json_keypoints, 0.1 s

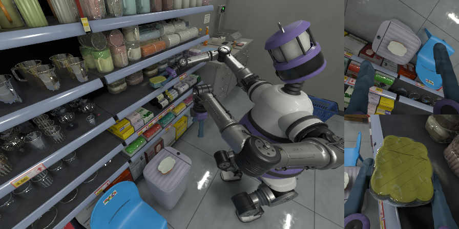R 601 -473 944, 83 38 -42, 42 -91 1, 86. L 445 -28 892, 0 0 -100, 0 100 0, 100. Camera 654 505 1436, -11 -77 -63, -99 14 -1
{"right": {"points": [502.1, -518.4, 994.5, 579.2, -425.3, 943.8, 623.2, -521.4, 944.3]}, "left": {"points": [444.7, -28.2, 1012.1, 444.5, 31.8, 892.1, 444.6, -88.2, 892.1]}}

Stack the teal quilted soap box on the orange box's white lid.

{"right": {"points": [478.1, -508.4, 996.3, 556.1, -421.8, 945.1, 594.2, -497.8, 945.2]}, "left": {"points": [444.5, -28.0, 1012.5, 444.5, 32.0, 892.5, 444.5, -88.0, 892.5]}}
